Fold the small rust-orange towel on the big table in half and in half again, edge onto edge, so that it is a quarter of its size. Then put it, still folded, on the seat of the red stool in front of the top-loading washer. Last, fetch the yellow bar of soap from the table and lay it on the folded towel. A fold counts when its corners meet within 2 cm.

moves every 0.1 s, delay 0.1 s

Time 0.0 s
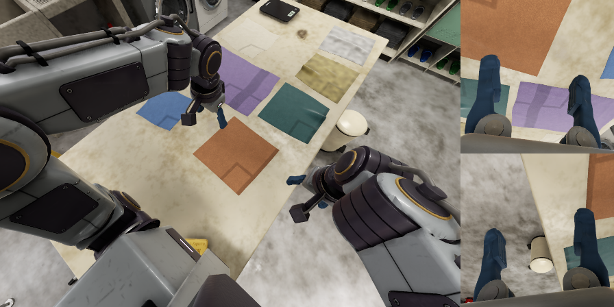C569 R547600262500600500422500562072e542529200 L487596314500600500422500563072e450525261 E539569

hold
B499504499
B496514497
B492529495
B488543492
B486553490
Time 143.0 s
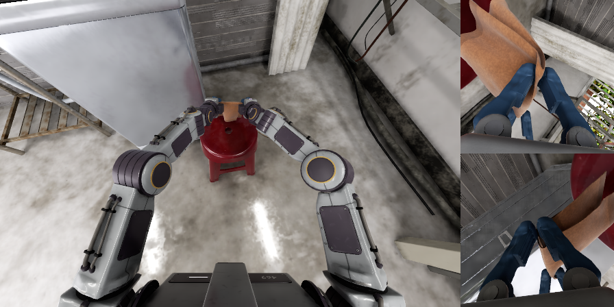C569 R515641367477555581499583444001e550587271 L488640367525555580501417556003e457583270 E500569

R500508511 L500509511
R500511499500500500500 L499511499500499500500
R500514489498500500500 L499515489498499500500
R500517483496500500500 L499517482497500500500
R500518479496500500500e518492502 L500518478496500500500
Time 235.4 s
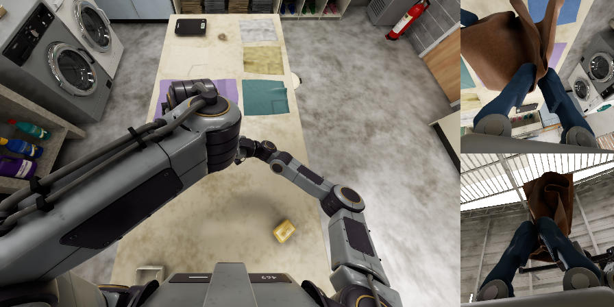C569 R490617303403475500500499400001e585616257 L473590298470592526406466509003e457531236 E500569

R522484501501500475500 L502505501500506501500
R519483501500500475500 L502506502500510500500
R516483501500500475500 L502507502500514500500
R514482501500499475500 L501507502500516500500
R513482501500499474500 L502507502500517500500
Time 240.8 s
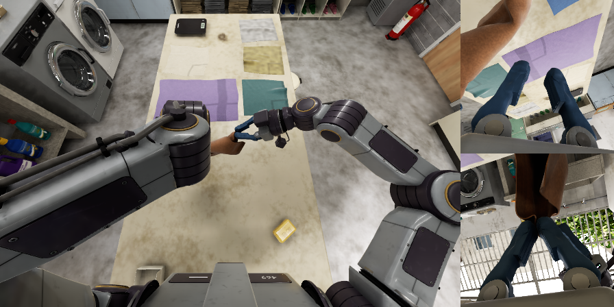C569 R504601304413550500500500400001e593575258 L475596300483591537419466547024e447530237 E500569

hold
hold
R501498500501500499500e499502501 L498500500500502500510
R504494502504500495500 L493500500500505500500
R507489504508500490500 L487500500500510500500
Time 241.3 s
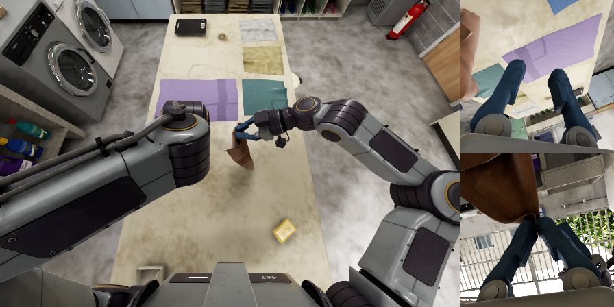C569 R505601304414551501499501400001e593575258 L475596300484591537420466549030e446530236 E500569

R510483507511501486500 L481500500500514500500
R511481508513501483500 L478501500500517499500
R512479509515502482500 L478504501500519497500
R511480509515503482500 L481508503500519494500
R508483508514504485500 L487514506500519490500
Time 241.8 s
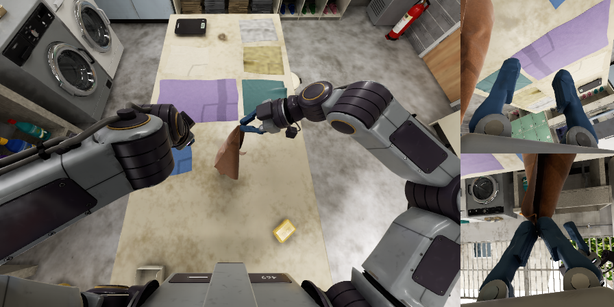C569 R509594307427567513500519402001e590562255 L467597300495591540432467566035e433530234 E500569

R505487507513505487500 L492519508499518487500
R504490506512505489500 L496522510499518484500
R503490506512505490500 L497523510499517483500
R504490506512505490500 L497523511500517483500e459530512
R503490506512506490500 L497523510500517483500
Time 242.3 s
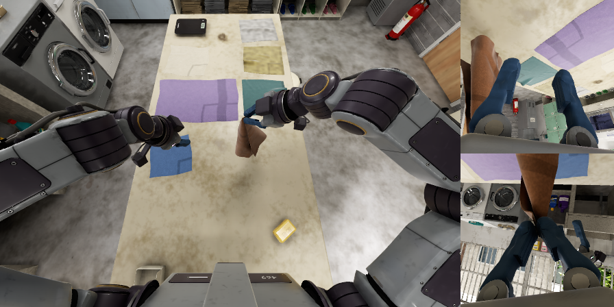C569 R511589310440574530498536407001e587555253 L464605304524590537446481582035e416538238 E500569

R503490506512506490500 L498523510499518483500
R503490506512506491500 L498522510499518483500
R503490506512505491500 L497522510499518483500
R503491506511505490500 L497522510500517482500
R503490506512505490500 L496522510500517482500
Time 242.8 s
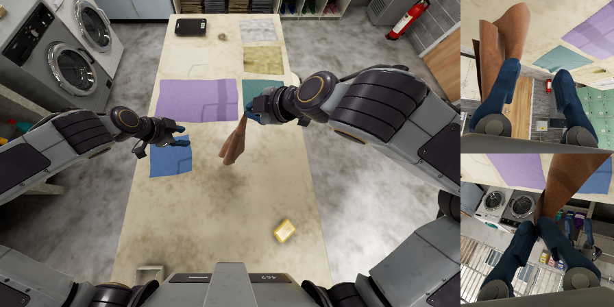C569 R512585312453575547497552414001e583549250 L464614308552581526465493593035e405551243 E500569

R503490506512505490500 L496522510500517482500
R504490506512505491500 L496522510500518483500
R504490506511505491500 L497522509500517484500
R503491505510505492500 L497520508500516485500
R503491504509505492500 L497518507499514487500
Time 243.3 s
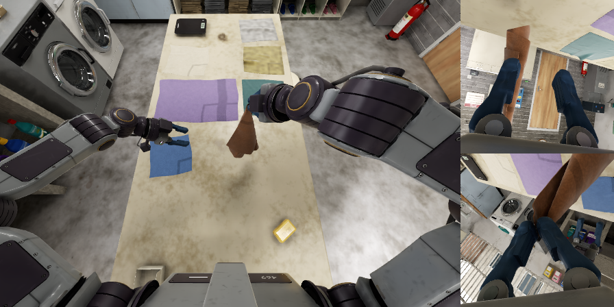C569 R514581315467572561499565424001e579544248 L462623312574566510488499599035e402564250 E500569

R502493503508504493500 L497514506500511489500
R502494503506503495500 L498511504500509491500
L499507502
L499504501
hold
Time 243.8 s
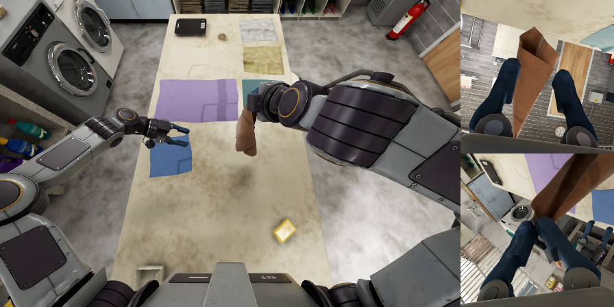C569 R515579316474569568501570429001e576541247 L461627313582557500500500600035e403572254 E500569

hold
hold
hold
hold
hold
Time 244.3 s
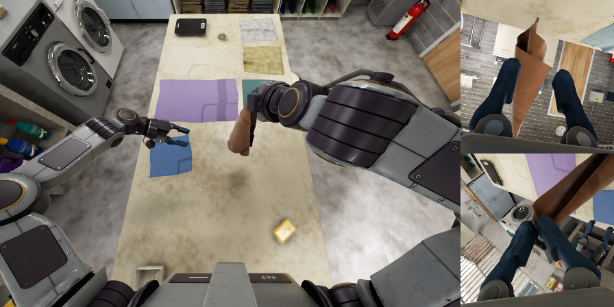C569 R515579316474569568500570429001e576541247 L461627314582557500500500600035e403572254 E500569

hold
hold
hold
hold
hold
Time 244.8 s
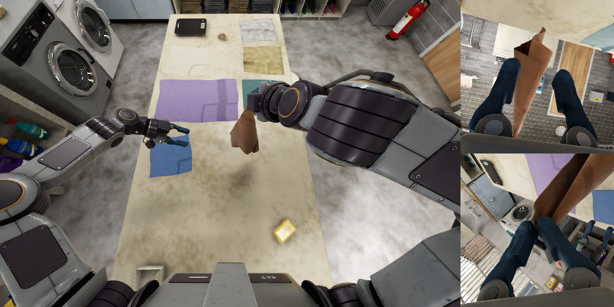C569 R515579316474569568500570429001e576541247 L461627314582557500500500600035e403572254 E500569

hold
hold
hold
hold
hold
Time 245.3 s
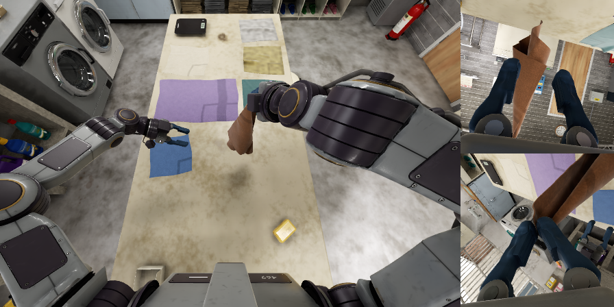C569 R515579316474569568500570429001e576541247 L461627314582557500500500600035e403572254 E500569

hold
hold
hold
hold
hold
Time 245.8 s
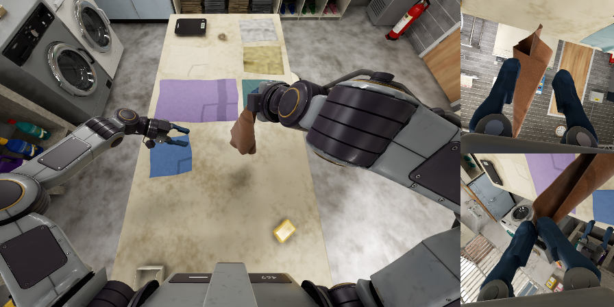C569 R515579316474569568500570429001e576541247 L461627314582557500500500600035e403572254 E500569

hold
hold
hold
hold
hold
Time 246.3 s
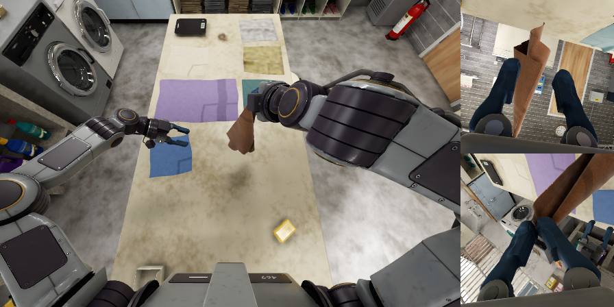C569 R515579316474569568500570429001e576541247 L461627314582557500500500600035e403572254 E500569

hold
hold
hold
hold
hold
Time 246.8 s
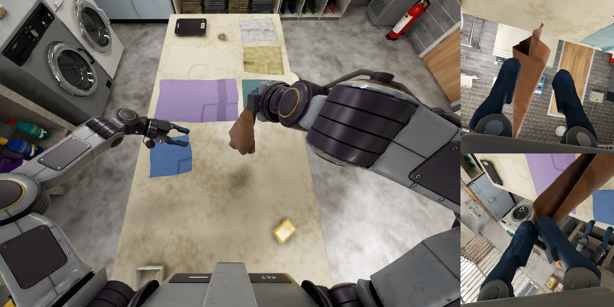C569 R515579316474569568500570429001e576541247 L461627314582557500500500600035e403572254 E500569

hold
hold
hold
hold
hold
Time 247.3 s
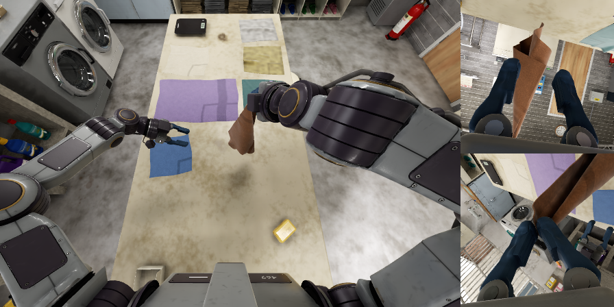C569 R515579316474569568500570429001e576541247 L461627314582557500500500600035e403572254 E500569

hold
hold
hold
hold
hold
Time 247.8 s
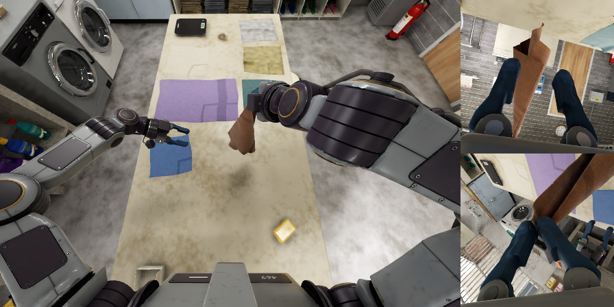C569 R515579316474569568500570429001e576541247 L461627314582557500500500600035e403572254 E500569

hold
hold
hold
hold
hold
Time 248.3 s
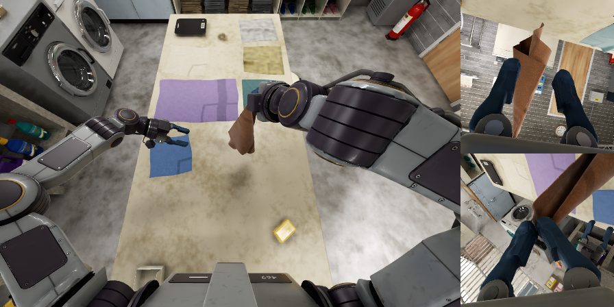C569 R515579316474569568500570429001e576541247 L461627314582557500500500600035e403572254 E500569

hold
hold
hold
hold
hold
hold
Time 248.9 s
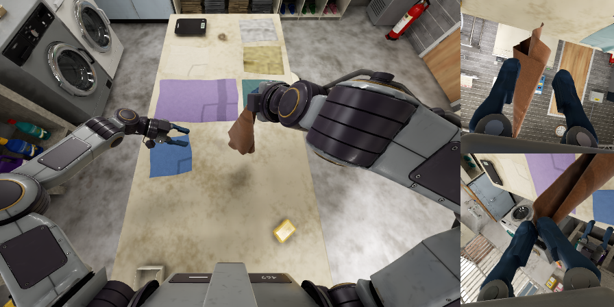C569 R515579316474569568500570429001e576541247 L461627314582557500500500600035e403572254 E500569

hold
hold
hold
hold
hold
hold
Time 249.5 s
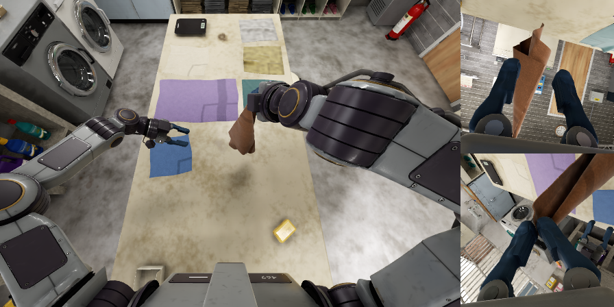C569 R515579316474569568500570429001e576541247 L461627314582557500500500600035e403572254 E500569

hold
hold
hold
hold
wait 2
R500500500500496500500e505504503 L503499499500500499489
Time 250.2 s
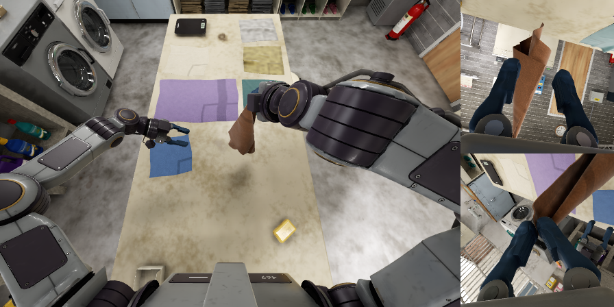C569 R515579316474569568500570429001e576541247 L461627314582557500500500600035e403572254 E500569

R500500500501492500500 L506499498500500498500
R500500501501487500500 L510499497500500496500
R500500501500483500500 L513499497500500495500
R500500501500480500500 L515498496500500494500
R500500501500477500500 L516497496500500493500
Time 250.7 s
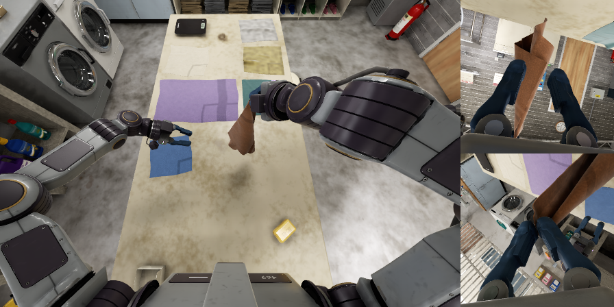C569 R514579316462569562513571430001e581545248 L465627313585553500500500600024e403573254 E500569

R500500501500476500500 L516498495500500493500
R500500500500476500500 L517498495500500492500
R500499500500476500500 L517498495500500493500
R500500500500476500500 L517498496500499492500
R501500501500476500500 L517498495500499493500
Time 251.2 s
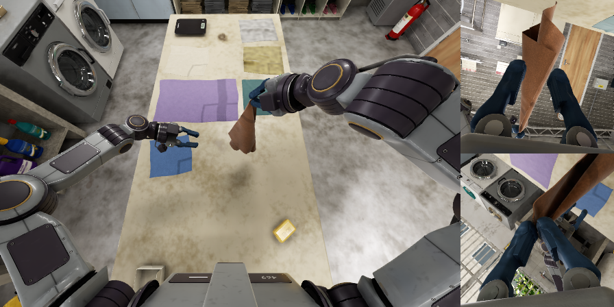C569 R514579316444569546536570439001e586549248 L472626311590544500500500600024e402577254 E500569

R501500501500477501500 L517498495500499493500
R501500500500477501500 L516497495500500493500
R501500500500478500500 L516498495500500493500
R501500500500480500500 L514498496500500494500
R500500500500483500500 L512499497500500494500
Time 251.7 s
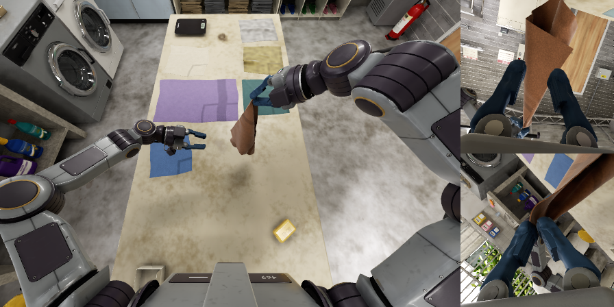C569 R515579316432569526553570453001e585550251 L479625309594535501499500600024e402580255 E500569

R500500500500487500500 L509498498
R500500500500490500500 L507499498500500496500
R500500500500494500500
L502500499
hold
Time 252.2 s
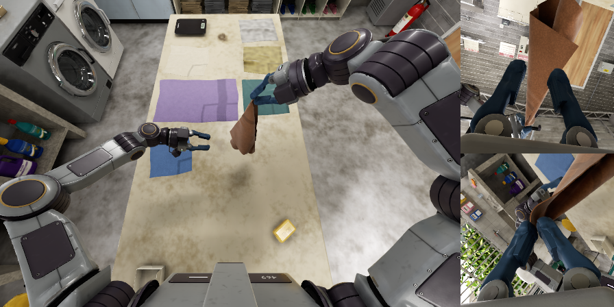C569 R515579316429569516559570461001e582550252 L482625308595531501499500600024e402582256 E500569

hold
hold
hold
hold
hold
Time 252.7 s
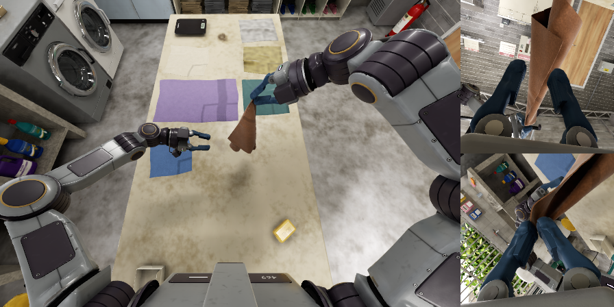C569 R515579316429569516559570461001e582550252 L482625308595531501499500600024e402582256 E500569

hold
hold
hold
hold
hold
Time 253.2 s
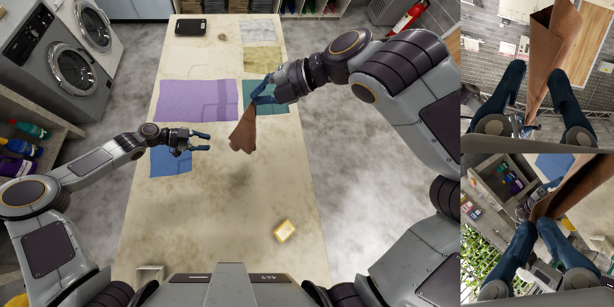C569 R515579316429569516559570461001e582550252 L482625308595531501499500600024e402582256 E500569

hold
hold
hold
hold
hold
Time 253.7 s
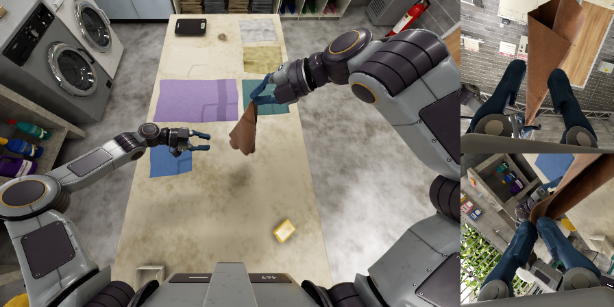C569 R515579316429569516559570461001e582550252 L482625308595531501499500600024e402582256 E500569

hold
hold
hold
hold
hold
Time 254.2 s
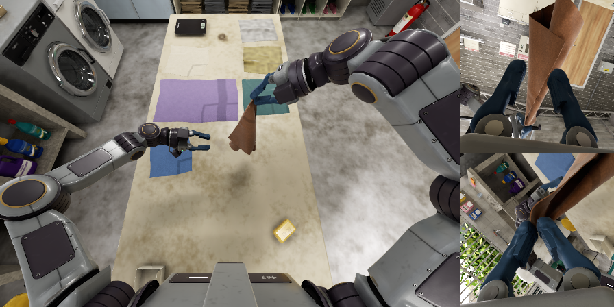C569 R515579316429569516559570461001e582550252 L482625308595531501499500600024e402582256 E500569

hold
hold
hold
hold
hold
hold
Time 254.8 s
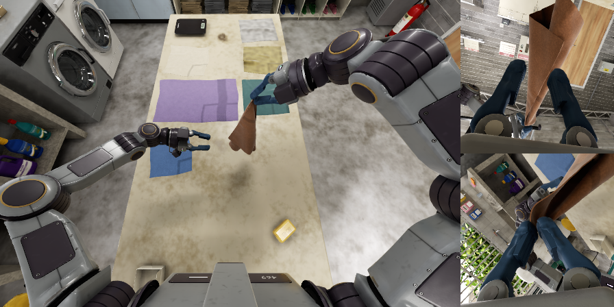C569 R515579316429569516559570461001e582550252 L482625308595531501499500600024e402582256 E500569

hold
hold
hold
hold
hold
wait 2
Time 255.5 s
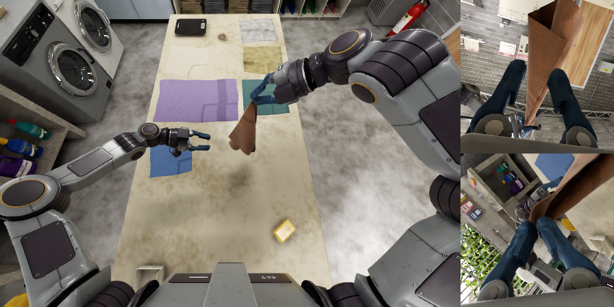C569 R515579316429569516559570461001e582550252 L482625308595531501499500600024e402582256 E500569

hold
hold
hold
hold
hold
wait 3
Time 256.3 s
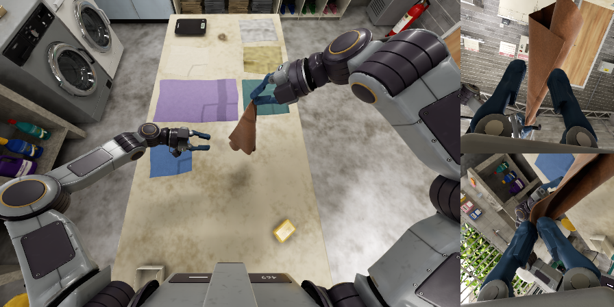C569 R515579316429569516559570461001e582550252 L482625308595531501499500600024e402582256 E500569

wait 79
R499500496500499500500e502497496 L501500499500503500500
R498500491500498500500e504496494 L501501498500507500500
R496500486500497500500e507495491 L502501496500513500500
R495500482500497500500 L502502496500516500500
R494500478500496500500 L502502495500520500500
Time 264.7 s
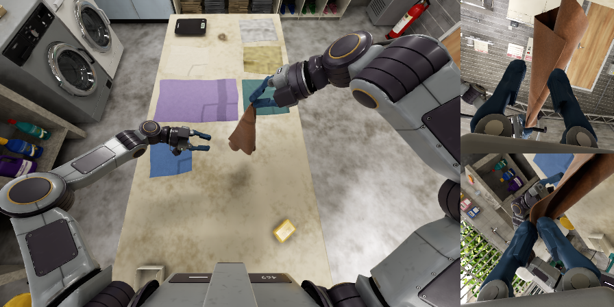C569 R514579313429569515560570462001e584549250 L482625307595531490511500599024e405583258 E500569

R493500476500496500500 L502502495500521500500
R493500475500496500500 L502502494500523500500
R493500474500496500500 L502502494500523500500
R493500474500496500500 L502502494500523500500
R493500474500495500500 L502502494500523500500
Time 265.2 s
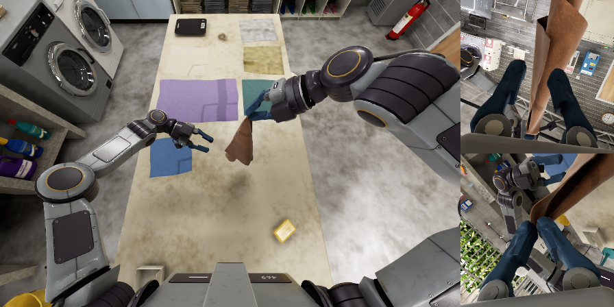C569 R511579302428569511562571466001e588548246 L483626305587531461541500591024e416588265 E500569

R493500476 L502502494500522500500
R493500478500496500500 L502502494500520500500
R494500480500497500500 L502502495499518500500
R495500483500497500500 L501502496500515500500
R496500486499497500500 L501501497500512500500
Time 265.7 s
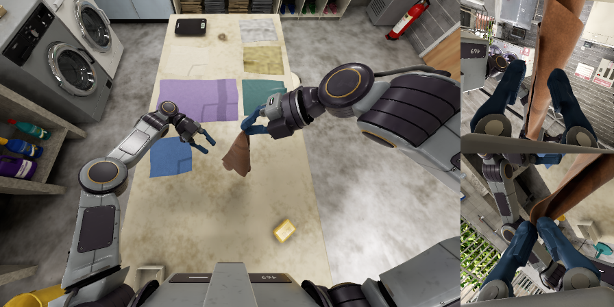C569 R508579293428569508564571469001e591548244 L483627303573531439564500577024e429593269 E500569

R497500490 L501501497500509500500
hold
R499500497500499500500
hold
R500499500
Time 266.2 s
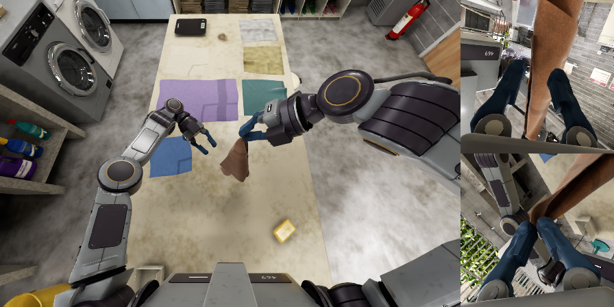C569 R507579291427569506564570470001e591548243 L483627302568531433570500571024e434595270 E500569

hold
hold
hold
hold
hold
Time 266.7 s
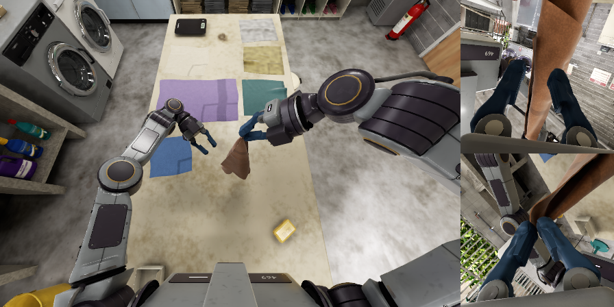C569 R507579291427569506564570470001e591548243 L483627302568531433570500571024e434595270 E500569

hold
hold
hold
hold
hold
